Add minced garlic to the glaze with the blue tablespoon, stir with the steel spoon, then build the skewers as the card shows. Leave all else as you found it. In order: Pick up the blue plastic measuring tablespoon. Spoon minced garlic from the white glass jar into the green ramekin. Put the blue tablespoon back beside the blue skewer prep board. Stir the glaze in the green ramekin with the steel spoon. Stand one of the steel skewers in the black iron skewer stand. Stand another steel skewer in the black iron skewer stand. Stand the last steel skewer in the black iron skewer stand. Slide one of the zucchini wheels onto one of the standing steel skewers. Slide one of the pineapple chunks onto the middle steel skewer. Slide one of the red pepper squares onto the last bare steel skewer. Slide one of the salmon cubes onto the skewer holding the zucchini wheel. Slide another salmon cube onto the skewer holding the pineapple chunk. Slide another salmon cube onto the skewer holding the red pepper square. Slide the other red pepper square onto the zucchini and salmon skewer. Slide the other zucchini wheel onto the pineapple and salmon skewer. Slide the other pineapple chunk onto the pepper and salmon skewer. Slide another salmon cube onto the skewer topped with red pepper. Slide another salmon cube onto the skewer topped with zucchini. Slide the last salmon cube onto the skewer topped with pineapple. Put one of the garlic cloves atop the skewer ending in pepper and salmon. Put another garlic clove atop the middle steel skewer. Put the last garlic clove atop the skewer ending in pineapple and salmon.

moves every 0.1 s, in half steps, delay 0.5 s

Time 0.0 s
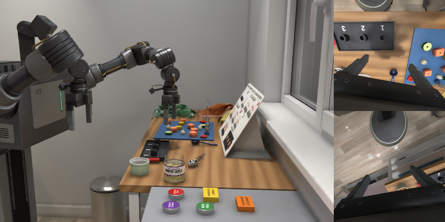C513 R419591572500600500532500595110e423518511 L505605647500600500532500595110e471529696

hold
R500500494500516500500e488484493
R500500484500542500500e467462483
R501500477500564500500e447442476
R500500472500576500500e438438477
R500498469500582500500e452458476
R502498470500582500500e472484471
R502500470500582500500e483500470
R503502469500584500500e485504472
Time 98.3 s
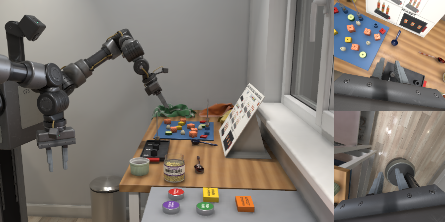C513 R413612516500600500411500455032e378523469 L503589655552585505511500401028e448515706

L574546577501468498500
L574546577501468498500
L573544574501470498500
L573544574501470498500e536562463
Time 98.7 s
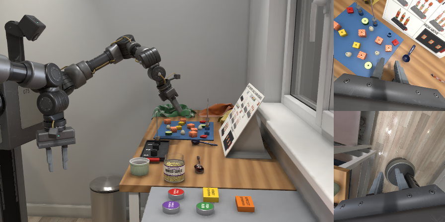C513 R413612516500600500411500455032e378523469 L520599673549585519536500407028e453525707

L569542571501474498500e535566459
L559536560501482498500e529562459
L542522540e519546471
L520510520501496498500
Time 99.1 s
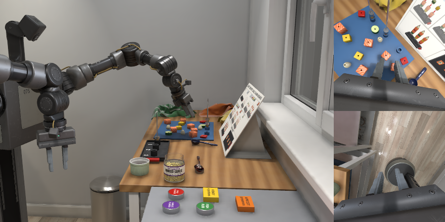C513 R413612516500600500411500455032e378523469 L535609689543585529556500417028e460534702

hold
hold
hold
L514506512
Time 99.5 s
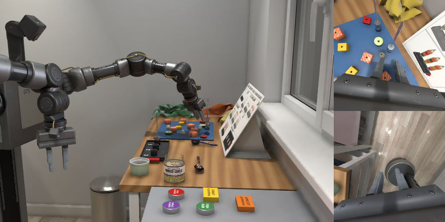C513 R413612516500600500411500455032e378523469 L549616703538585536569501427028e466546694

L525512523500500497500
L529514527
L523512522500500500500
L514506512
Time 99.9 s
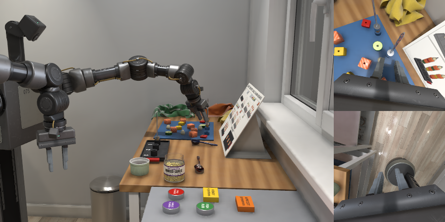C513 R413612516500600500411500455032e378523469 L550617704538585537569500428028e466547693

hold
hold
L499498502500500500472
L502500501
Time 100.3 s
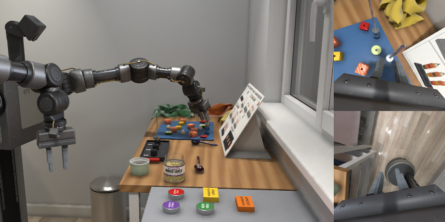C513 R413612516500600500411500455032e378523469 L555619708538585536569500428028e468552687

hold
hold
hold
hold
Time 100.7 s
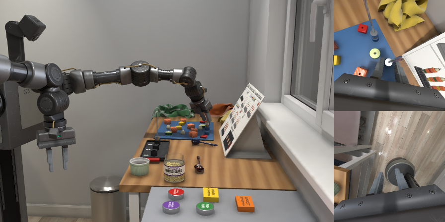C513 R413612516500600500411500455032e378523469 L556620709538585537569500428028e469553686

L500494500
L498470499
L495446493500502500500
L480442468500508500500e485458540
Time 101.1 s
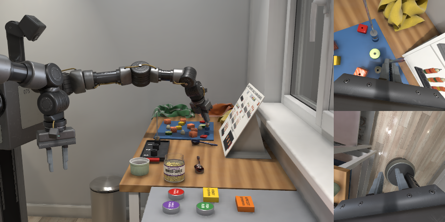C513 R413612516500600500411500455032e378523469 L556620709538585537569500428004e469554685

L463450438500514500500e473454566
L450464416500520500500e470456566
L442478404500524500500e473460551
L440486397500524500500e480466530
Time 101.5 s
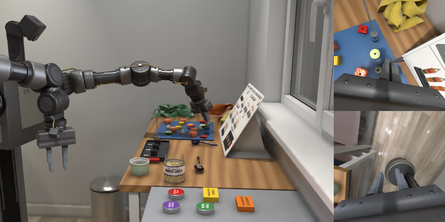C513 R413612516500600500411500455032e378523469 L556616709538585537569500428004e468550685

L438486396499524502500e485460511
L438488396499524502500e488460498
L437488398499524502500e490456487
L439488399500524503500e492460478
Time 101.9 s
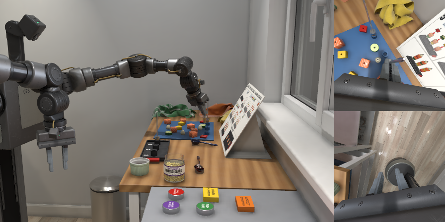C513 R413612516500600500411500455032e378523469 L548607696543584532561500420004e463541698

L438486396500524503500e494458469
L438488396500524503500e495458462
L437488398499524502500e495462459
L434492401499524502500
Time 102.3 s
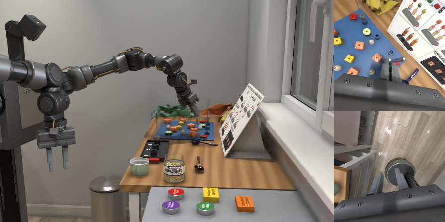C513 R413612516500600500411500455032e378523469 L536604675548584525546500411004e461533699

L432494401499526502500e496470455
L425504409502526501500e493464452
L418516418502526501500e496474455
L409530431499526502500e501490467
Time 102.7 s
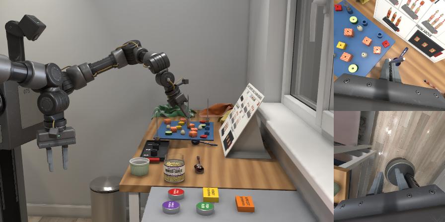C513 R413612516500600500411500455032e378523469 L524601654551584516530500405004e459525692

L407540446499526502500
L419544463499522502500
L437538476499518502500
L463522488
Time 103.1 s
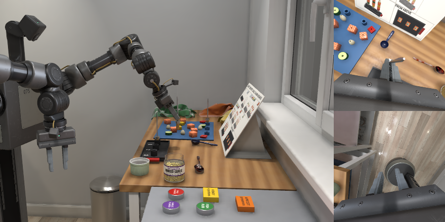C513 R413612516500600500411500455032e378523470 L509601634553584507512500401004e458519682

L484508497502504501500
hold
hold
L503504500
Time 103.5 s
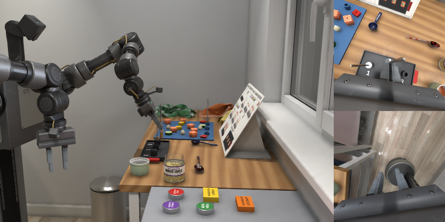C513 R413612516500600500411500455032e378523469 L491608624553584497495500400004e460520677

L503510500
L501516498
L500520500
L499524502
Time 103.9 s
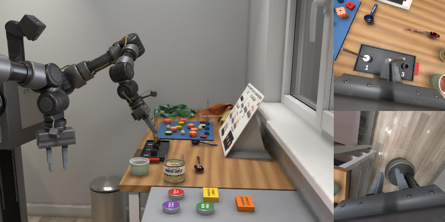C513 R413612516500600500411500455032e378523469 L488610623553585496492500400004e460520676

L499526502
L500524500
L500518500
L500510500
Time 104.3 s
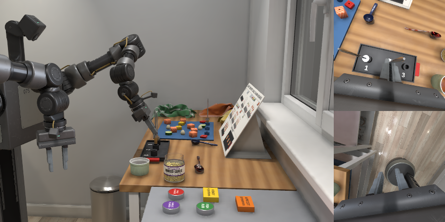C513 R413612516500600500411500455032e378523469 L488613623553585496492500400004e461522676

hold
hold
hold
L500500500500500500524
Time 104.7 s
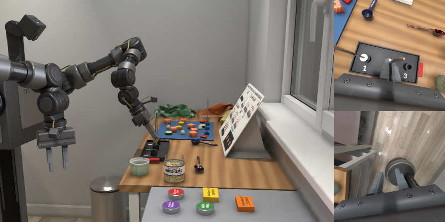C513 R413612516500600500411500455032e378523469 L488618623553585496492500400004e463526675

hold
hold
hold
hold
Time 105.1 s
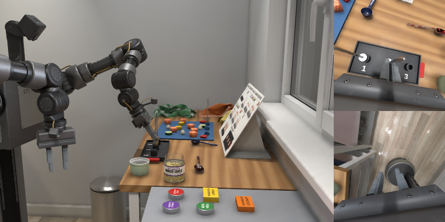C513 R413612516500600500411500455032e378523469 L488619623553585496492500400004e463526674

hold
L500482500
L500448500e478460510
L499416502e466438519
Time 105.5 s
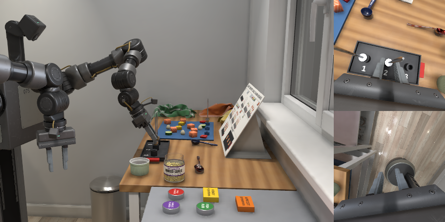C513 R413612516500600500411500455032e378523469 L488619623553585496492500400028e463526674

L497396500e460432526
L502390504e454432530
L508392515500498500500e443424531
L523416538500494500500e450444541
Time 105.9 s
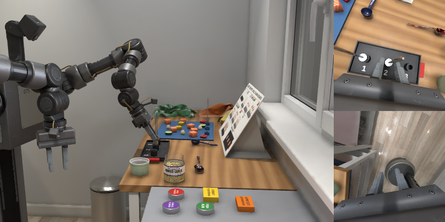C513 R413612516500600500411500455032e378523469 L489616623553585496492500400028e462523675

L537452568500488497500e471482559
L551488592501486496500e489514572
L557512600501486496500e499528572
L558522598501486496500e502536567
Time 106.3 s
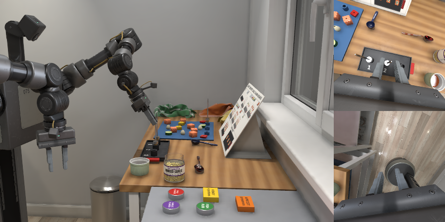C513 R413612516500600500411500455032e378523469 L489595624553585496492500400028e452508681

L557528597501484496500e503544565
L552530596501484496500e504552564
L552530596501484496500
L554530597501484496500
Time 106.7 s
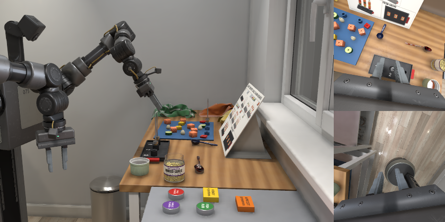C513 R413612516500600500411500455032e378523469 L497587638555584500500501400028e448508695

L554532597501486496500
L554532597501486496500
L552530596501486496500
L554530595501484496500e498558543
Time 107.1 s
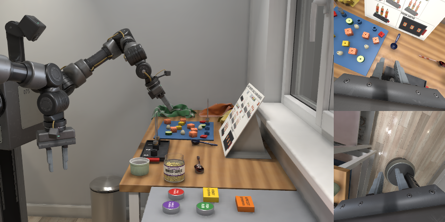C513 R413612516500600500411500455032e378523469 L508593658556582507511501401028e449518708

L554530595501484496500e499560538
L554532597502484494500e499558533
L554532597502486494500e497548526
L554530595501486496500e499546520
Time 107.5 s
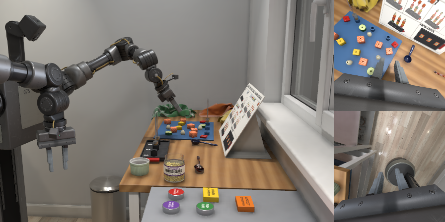C513 R413612516500600500411500455032e378523469 L520599678557581513521501402028e448528718

L554528595500486494500e504544514
L554528595500484494500
L554530595502484494500
L556528583501488496500
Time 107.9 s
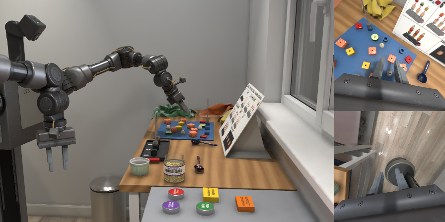C513 R413612516500600500411500455032e378523469 L531606698557579520532501405028e447539725

L554524563501492496500
L543514536
L522506514
hold
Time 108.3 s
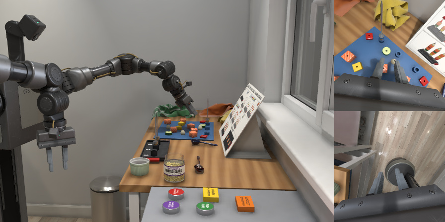C513 R413612516500600500411500455032e378523469 L540612716557578525541500409028e448545727

hold
hold
hold
hold
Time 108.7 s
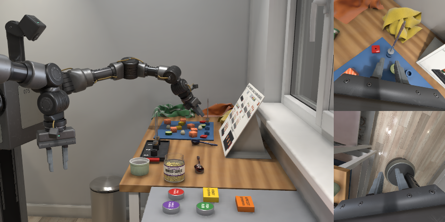C513 R413612516500600500411500455032e378523469 L551617731557577530547500412028e453550722

L501500498
L500500497
L500500497
hold
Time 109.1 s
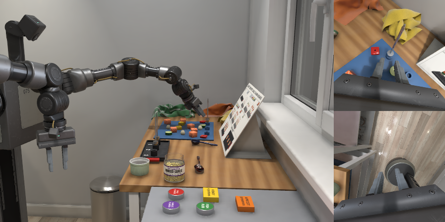C513 R413612516500600500411500455032e378523469 L551617730557576530546500411028e453550722

hold
L516504508
L531508519
L537512521
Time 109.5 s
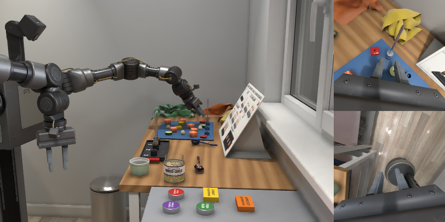C513 R413612516500600500411500455032e378523469 L551617730557576530546500411028e453550722

L533512517
L521506510
hold
hold
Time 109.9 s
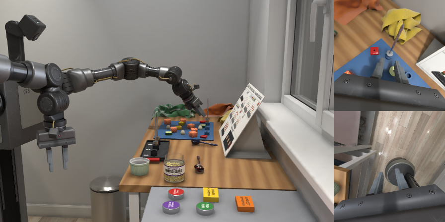C513 R413612516500600500411500455032e378523469 L554618731557576530546500411028e455552719

L498498499500500500472
hold
L500500500
hold
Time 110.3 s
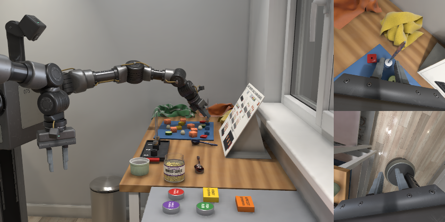C513 R413612516500600500411500455032e378523469 L559620734557577530546500411028e459554713

hold
hold
L500494500
L500470500
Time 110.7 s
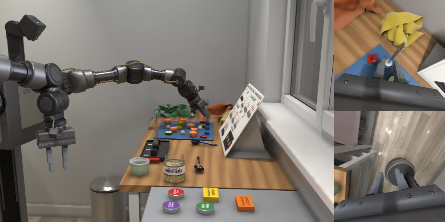C513 R413612516500600500411500455032e378523469 L559619734557577530546500411008e459554713

L497444495
L483430473500502500500
L470432446500506500500
L456444424500510500500
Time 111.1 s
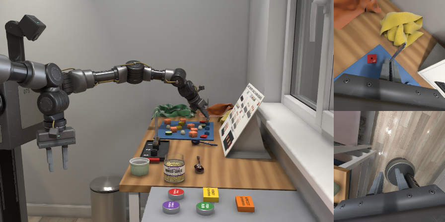C513 R413612516500600500411500455032e378523469 L559619734557577530546500411004e459554713

L450456411500512500500
L446470403499512502500
L444482398499512502500
L444490396500512503500
